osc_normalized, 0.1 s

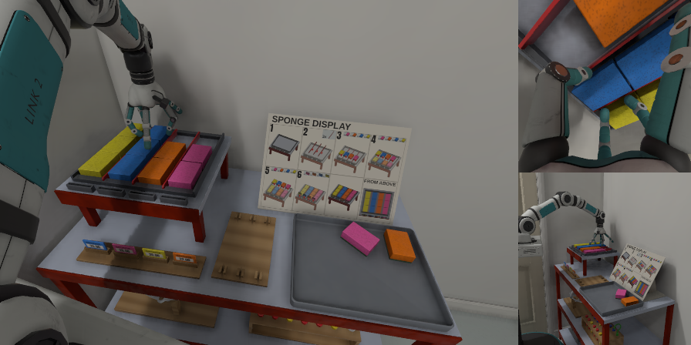R 675 336 200, 0 0 -100, -16 99 0, 70, tips 0 -43 147, 113 -37 129, 25 35 147, -25 35 146, -113 -36 129. Base. Camera 99 -156 596, 76 20 -62, 29 -96 5

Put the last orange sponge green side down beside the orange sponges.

[-0.060, -0.008, 0.016, 0.000, 0.000, 0.000, 0.11, 0.000, 0.000, 0.000, 0.000, 0.000, 0.000, 0.000, 0.000, 0.000, 0.000, 0.000, 0.000, 0.000, 0.000, 0.000, 0.000, 0.000, 0.000]
